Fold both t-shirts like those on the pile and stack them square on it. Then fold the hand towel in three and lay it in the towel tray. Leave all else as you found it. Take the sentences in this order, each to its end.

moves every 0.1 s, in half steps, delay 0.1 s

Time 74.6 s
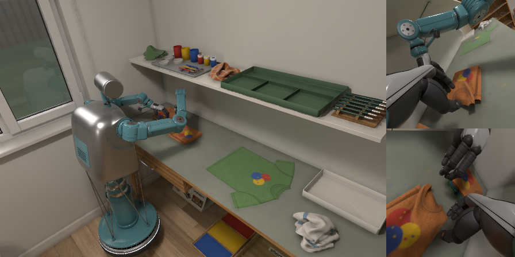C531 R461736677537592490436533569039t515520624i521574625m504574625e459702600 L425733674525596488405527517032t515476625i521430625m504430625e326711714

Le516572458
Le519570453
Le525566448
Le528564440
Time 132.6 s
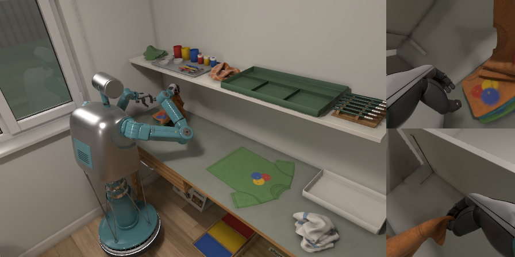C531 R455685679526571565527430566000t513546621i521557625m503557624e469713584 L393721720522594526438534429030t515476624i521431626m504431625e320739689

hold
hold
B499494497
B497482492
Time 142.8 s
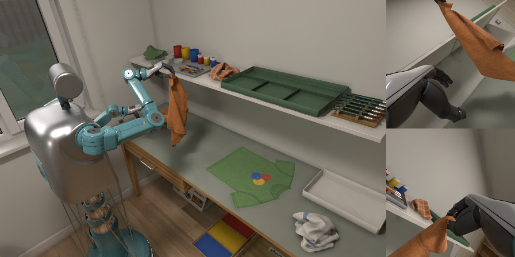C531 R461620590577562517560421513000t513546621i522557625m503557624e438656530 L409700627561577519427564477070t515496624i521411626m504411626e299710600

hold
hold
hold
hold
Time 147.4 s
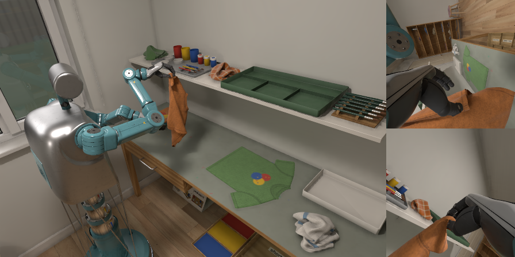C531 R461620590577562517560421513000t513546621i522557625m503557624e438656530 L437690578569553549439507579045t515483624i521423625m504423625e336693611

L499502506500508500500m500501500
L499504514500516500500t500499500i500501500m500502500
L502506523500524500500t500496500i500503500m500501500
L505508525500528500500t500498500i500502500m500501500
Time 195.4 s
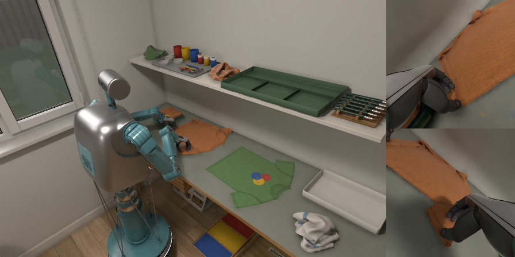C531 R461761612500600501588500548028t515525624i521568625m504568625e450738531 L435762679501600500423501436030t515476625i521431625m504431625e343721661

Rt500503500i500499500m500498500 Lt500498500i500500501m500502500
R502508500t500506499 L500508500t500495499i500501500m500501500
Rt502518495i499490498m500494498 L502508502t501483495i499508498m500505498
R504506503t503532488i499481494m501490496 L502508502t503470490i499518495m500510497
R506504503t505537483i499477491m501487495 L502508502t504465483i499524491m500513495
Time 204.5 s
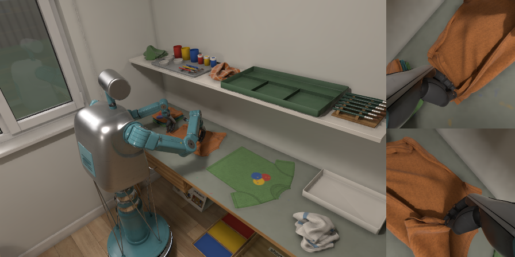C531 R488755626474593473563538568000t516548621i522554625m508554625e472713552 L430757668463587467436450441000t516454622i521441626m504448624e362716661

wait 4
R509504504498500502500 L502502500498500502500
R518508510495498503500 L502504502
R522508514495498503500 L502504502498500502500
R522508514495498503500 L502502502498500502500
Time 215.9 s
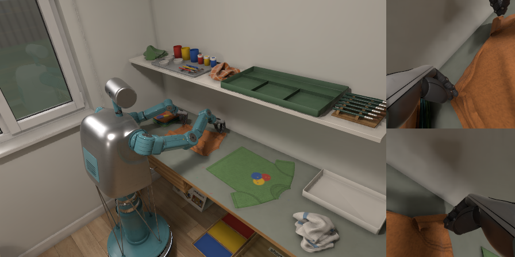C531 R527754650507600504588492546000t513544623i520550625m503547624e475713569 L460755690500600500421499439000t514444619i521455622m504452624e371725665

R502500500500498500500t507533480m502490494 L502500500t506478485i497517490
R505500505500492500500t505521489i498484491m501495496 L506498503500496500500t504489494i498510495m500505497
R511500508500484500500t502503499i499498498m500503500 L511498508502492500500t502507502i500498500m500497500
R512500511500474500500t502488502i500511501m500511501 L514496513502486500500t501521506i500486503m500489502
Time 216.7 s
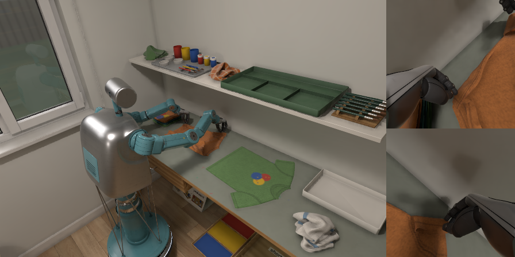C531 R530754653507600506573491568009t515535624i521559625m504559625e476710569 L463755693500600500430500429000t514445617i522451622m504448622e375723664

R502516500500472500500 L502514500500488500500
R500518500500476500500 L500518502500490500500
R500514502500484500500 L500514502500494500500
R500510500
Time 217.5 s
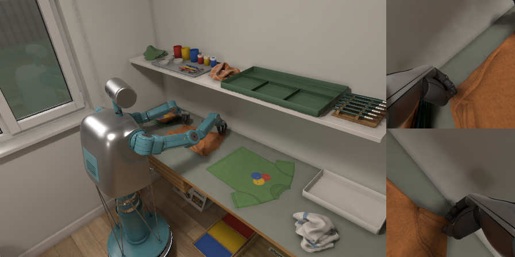C531 R530758653506600507557491581016t515532624i521562625m504562625e477710568 L463758693500600500436500423000t514445616i522450621m504447622e377724662

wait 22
L500490500t501526508i500486504m500488504
L500482500t501523508i500488504m500491504
L500480500t501529508i500483504m500485504
L500482498t501524508i500488504m500491504
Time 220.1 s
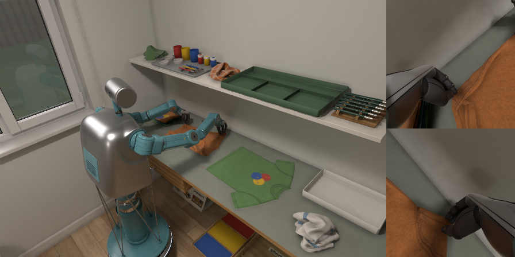C531 R530758653505600507558491581016t515532624i521562625m504562625e477710568 L463756693500600500436500423000t514445616i522450621m504447622e377724663

L500488500t501529508i501483504m500485503
Lt502531507i500479504m500485502
Lt501518501i499485501m500487500
L500500500
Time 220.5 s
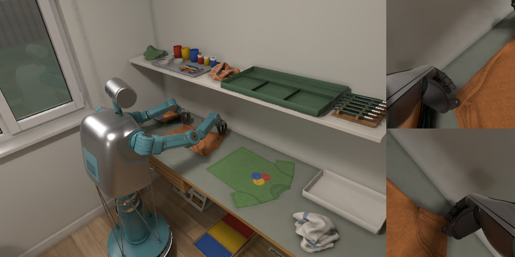C531 R530758653505600507558491581016t515532624i521562625m504562625e477710568 L463754693500600500436500423030t515475624i522430625m504429625e377723663

Lt500505500
Li500499500
hold
Lt500501500i500499500m500499500
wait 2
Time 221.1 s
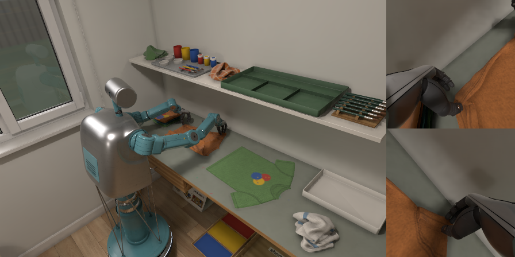C531 R530758653505600507558491581016t515532624i521562625m504562625e477710568 L463754693500600500436500423045t515483624i521423625m504423625e377723663

hold
L500502498t500497500i500503500m500502500
L501504496t500492500i500508500m500507500
L501508494t500488500i500512500m500511500
L499512496t500492500i500508500m500508500
L498514498t501491498i500507498m500503499
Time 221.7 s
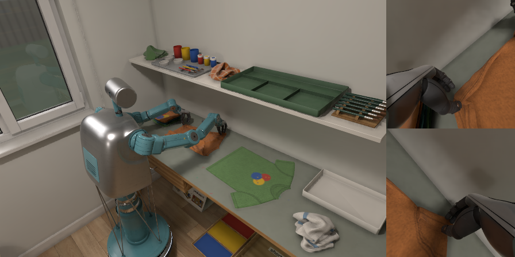C531 R530758653505600507558491581016t515532624i521562625m504562625e477710568 L464754692500600500436500423031t515476624i521431626m504430625e377723663

L498514500t500501500i500502500m500501500
L500512500t500501500i500501500
L500512500t501486496i499510497m501505499
Lt500500501i500501500m500501500
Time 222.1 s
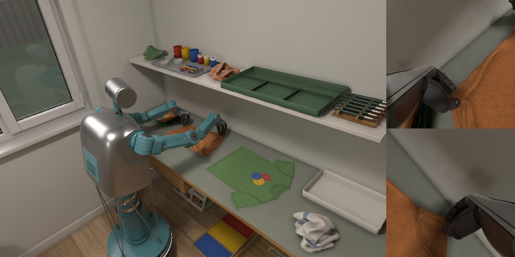C531 R530758653505600507558491581016t515532624i521562625m504562625e477710568 L463757692500600500436500423022t515472624i521436625m504433625e377724662

Lt500500501i500500501
Lt501492498i500505499m500504499
Lt502478492i499515495m500509498
Lt501484494i500511496m500507498
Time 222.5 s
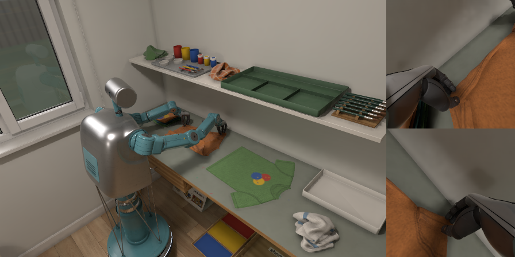C531 R530758653505600507558491581016t515532624i521562625m504562625e477710568 L463758692500600500436500423012t516466623i521441625m504436624e377725662

Lt500496499i500504499m500503500
Lt500500501i500502500m500499501
R500504500 L500504500t500503502i500500501
R502512502 L500512500t500504501m500499501
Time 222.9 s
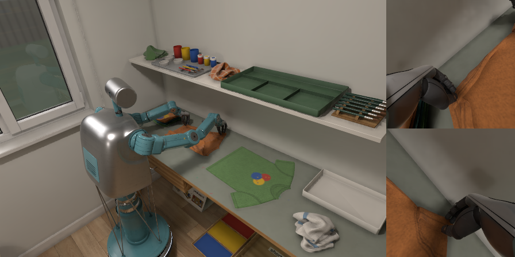C531 R530758653505600507558491581016t515532624i521562625m504562625e477710568 L463758692500600500436500423000t516459621i521445624m504442624e377725662

R502518502 L500518500t500503501
R502514502 L500516500t500503501
R502510500 L498510500i500499500
R500508500 L498508500t500502501i500499501
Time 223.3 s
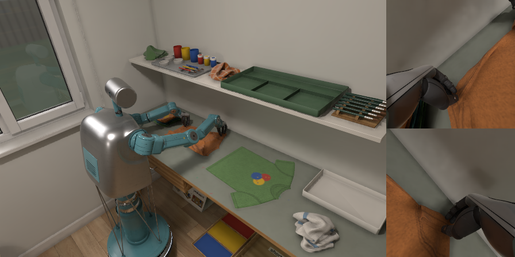C531 R531760654505600507558491581016t515532624i521562625m504562625e476710569 L463761692500600500436500423004t515462623i521445624m504441624e377726661

R500508500 L500508500500498500500
R502510500 L500508500t500503501
Lm500500501
Rm500500501
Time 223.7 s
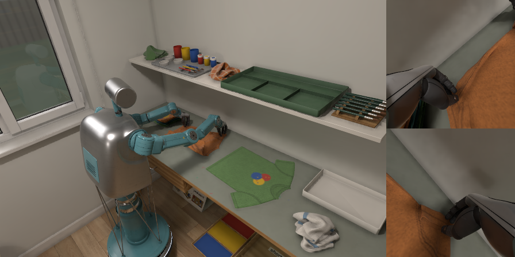C531 R531761654506600507558491581016t515531624i521562625m504562625e476709570 L463761692500600500437500423005t515462623i521444625m504441624e377726661

hold
Lt500502501
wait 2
Rm500499500
R498510498t500506499i500497499m500498499 L498508500t500503501i500499500
Rt501512497i499493498m500496498 Li500498500
R498508498t502520493i499488496m500494497 L496508497t500504501i500497500m500499500
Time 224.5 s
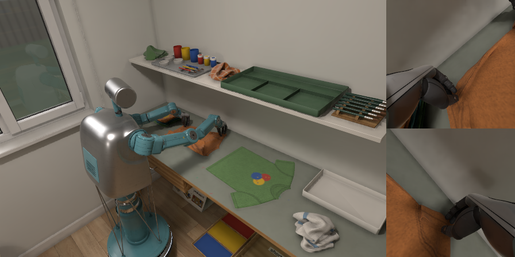C531 R531761654506600507558491581015t515532624i521562625m504561625e476709570 L463761692501600500437501423005t515462624i521444625m504441625e376726661

R498508498t503526489i499484494m500491497 L496510497t500503501i500499500m500501500
R499506496t503525488i499483493m501491497 L496510497
R499506496t504527485i499481491m501491496 L495508495t500502501i500502500m500503500
R499508496t504529484i500478490m501490496 Lt500495499i500505499m500503499
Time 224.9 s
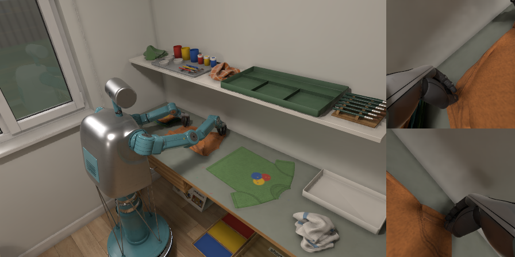C531 R530761653506600507558491581000t516542622i521556624m504556623e476711568 L463761692501600500437501423005t515461623i521442625m504441625e376726661

Rt504529483i499477489m500490495 L494510497t501486495i499512496m500506497
R497508495t504530483m500489495 L494508497t503474487i499519491m501510495
R499510496t505531482i499475488m500488495 L494508497t505467480i499525487m501513493
R499510496 L496510497500500502500t505467480
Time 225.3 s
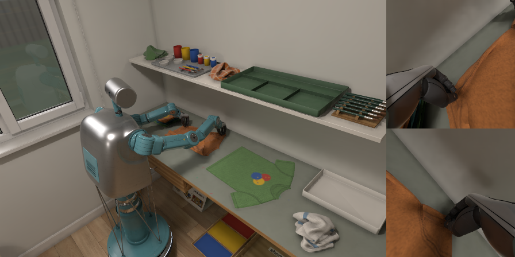C531 R530761653506600508557490581000t516544621i520557624m504555624e477712567 L462761691501600500437501423000t516457622i521444625m504444625e375727661

hold
R498512498t504532481i498475487m501487494 Lt507471482
Lt507473484i499525487m500508496
Ri498475487 Lt506477486i499518490
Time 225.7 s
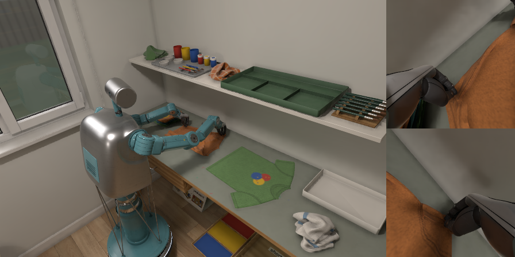C531 R530761653506599508558490581000t516545622i521555625m504554624e477712567 L462762691500600500437501423000t514448618i520451622m504448622e375727661

Rt505532481 Lm501510496
Ri499474487 Lt507477486i499518490
hold
Rm501487493 Lt507477485
Ri499474486
Rt505533480m502487493 Li498519489
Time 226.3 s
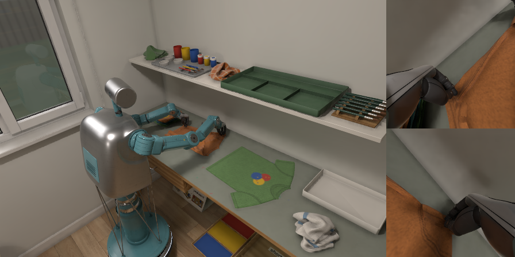C531 R530761653506599508557490581000t515544622i520555625m503554625e477712567 L462762691500600500437501423000t513447619i521452622m503448623e375727661

hold
R501508496 L498502500
R499502496 L498496500i498518490
R497494495 L498488500t507477485m502511495
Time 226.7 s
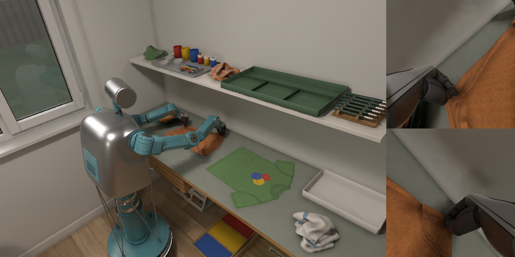C531 R530761653506600508557490581000t516545622i521555625m504554625e477712567 L462761691500600500437500423000t513447619i521453622m503448623e375727661

R497486495 L498482500
R499482496 L498480500i498518489
R498480498 L500482500t507476485
R496484497 L500486498
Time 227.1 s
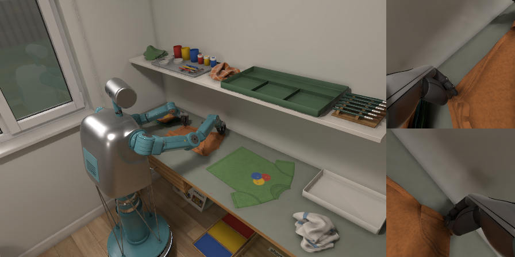C531 R529759652506600507558491581000t516545622i521555625m505554625e478713565 L461758690500600500437500423000t513447619i521453622m502449624e375726662

hold
R502502500 L500502502
hold
R500502502
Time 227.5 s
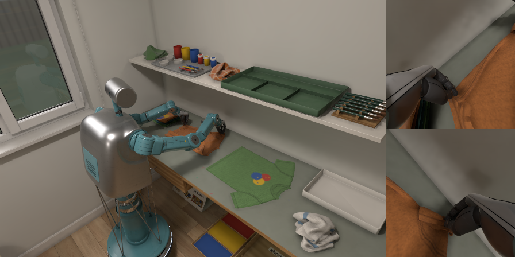C531 R529757651505600507558491581000t516545622i521555625m505554625e478713565 L461757690500600500437500423000t513446619i521453622m502448624e375726662

hold
hold
hold
L502496500t507479487i498516491m503510495
L502492500t505492495i499507496m502505497
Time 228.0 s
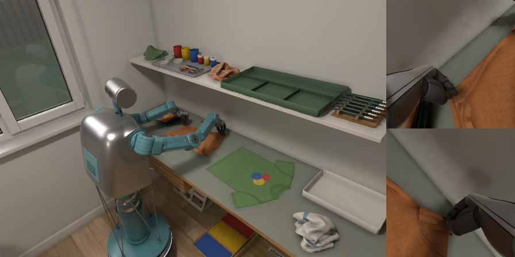C531 R529757652505600507558491581000t516545622i521555625m505554625e478713565 L461757691500600500437500423000t513446619i521453622m502448624e375726662

L502490500t502513504i500491502m500493501
L502492500t501516505i500491503m500495501
Lt502521506i501487503m500491502
L504498503t502527506i501483502m500487502
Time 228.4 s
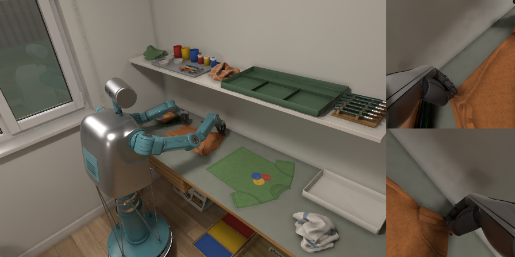C531 R529757652505600507558491581000t516545622i521555625m505554625e478713565 L462755691500600500437500423000t513449619i522448624m504446624e376725662

L504498503t502524504i501484501m500486501
Li499491500
L504502501t500505500
hold
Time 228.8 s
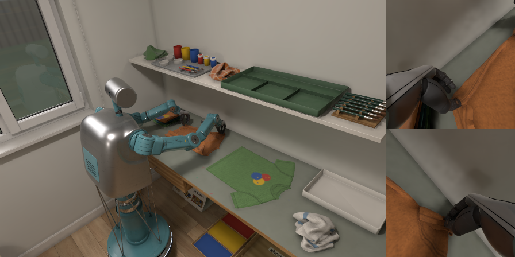C531 R529757652505600507558491581000t516545622i521555625m505554625e478713565 L462755691500600500437500423029t515475624i522431625m504431625e377725662

L504502501
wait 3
Lt500499500i500501500m500501500
L500502500
L500504500t500496500
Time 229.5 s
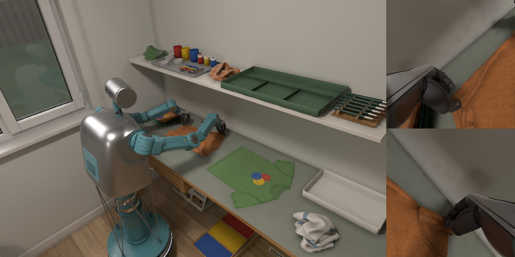C531 R529757652505600507558491581000t516545622i521555625m505554625e478713565 L463755691500600500437500423032t515476625i521430625m504430625e377724662

Lt500493498i500504499m500502499
L500502500t500499500i500501500m500501500
Lt500501500i500501500m500502500
L500502500t500499500i500501500m500501500
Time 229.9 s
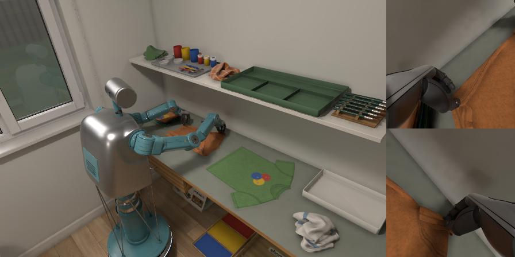C531 R529757652505600507558491581000t516545622i521555625m505554625e478713565 L463756691500600500437500423025t515472624i521432625m504432625e377725662

Lt500499500m500502500
Lt500497500i500502500
Lt501491498i499506499m500504499
L502500498t500499500i500501500m500501500
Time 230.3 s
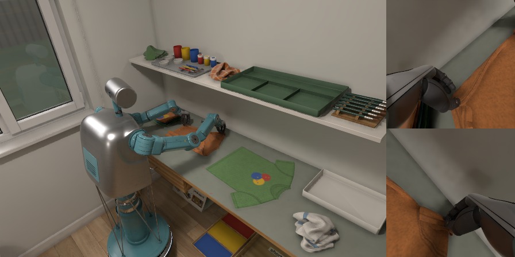C531 R529757652505600507558491581000t516545622i521555625m505554625e478713565 L463756691500600500437500423021t515470624i521434625m504434625e377725662

Lt500503501
L500500500i500497501
hold
hold
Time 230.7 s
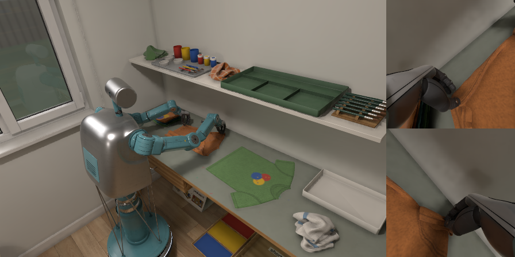C531 R529757652505600507558491581000t516545622i521555625m505554625e478713565 L463756691500600500437500423022t515471624i521434625m504435625e377725662

hold
L500506498
L498510498
L497510495
L497508495
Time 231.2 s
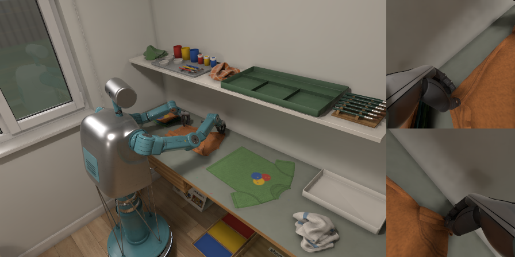C531 R529757652505600507558491581000t516545622i521555625m505554625e478713565 L463757691500600500437500423022t515471625i521434626m504435625e377725661

L498506498
hold
hold
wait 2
L500508500
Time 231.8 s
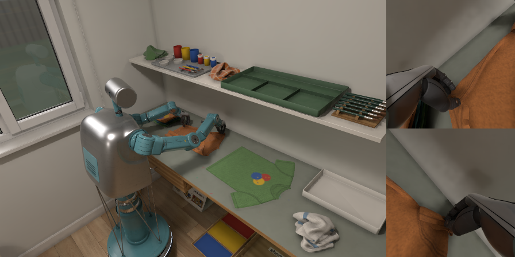C531 R529757652505600507558491581000t516545622i521555625m505554625e478713565 L463758690500600500437500423022t515471625i521434626m504435625e376726661

L500516500
L500516500
L500510500
L500508500t500501500
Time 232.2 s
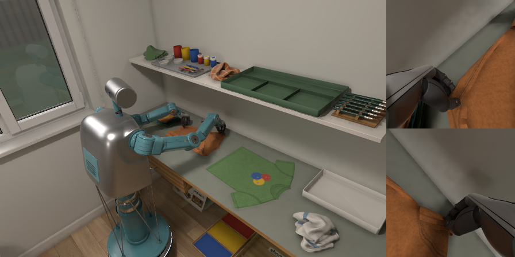C531 R529757652505600507558491581000t516545622i521555625m505554625e478713565 L463760690500600500437500423022t515471625i521434626m504435625e376727661

L500508500
L500508500
Lt500501500
Lt500501500
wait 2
L498506500t500499500i500502500
Lt501492498i500507498m500503499
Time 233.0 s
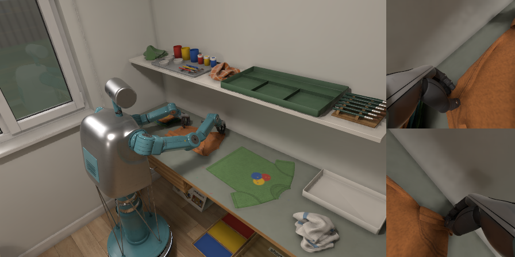C531 R529757652505600507558491581000t516545622i521555625m505554625e478713565 L463761690500600500437500423023t515472624i521434626m504435625e376727660

L496508497t502482495i500513496m501506498
Lt503471489i499519493m501510496
L496506499t504467484i499520491m501511495
L496504499i499518492m500509497
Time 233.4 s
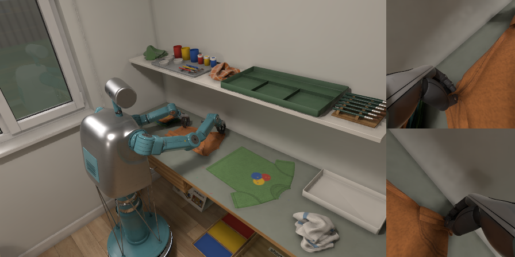C531 R529757652505600507558491581000t516545622i521555625m505554625e478713565 L462762690500600500437500423003t516459621i521444623m505440623e376727660

L496506497t504472485i499520491m500509497
L496508497t504472485m500509497
L496508497t505471484i500523490m500510497
L494508497t504470483m500510496
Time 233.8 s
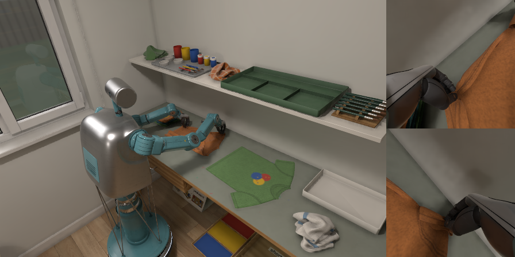C531 R529757652505600507558491581000t516545622i521555625m505554625e478713565 L462762690500600500437501423000t516458621i521443624m505443623e375728660

L495510495t504469483i499524489m500511496
Li500525488
L494510497t505468482m501511495
Li499527487
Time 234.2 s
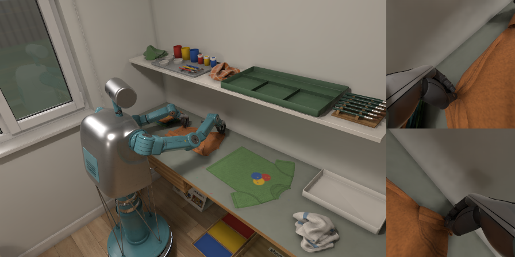C531 R529757652505600507558491581000t516545622i521555625m505554625e478713565 L462762689501600501437501423000t516458621i520442625m503445623e375728660

Lm501511495
hold
L496508497t504467482
Lt504467481m501511494
Li498527486
L498510498i498528486m502512494
Li498528486
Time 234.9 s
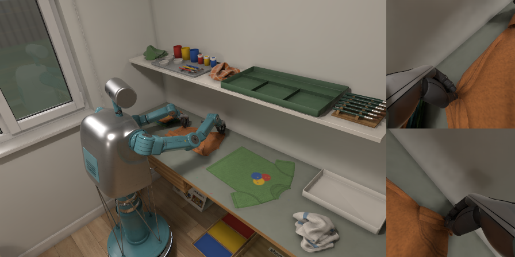C531 R529757652505600507558491581000t516545622i521555625m505554625e478713565 L462761689501600501437501423000t517458622i521442625m503445624e374728660

hold
hold
R498484500502502498500 L496504497502502500500
R494464499505502497500 L495496495504502499500
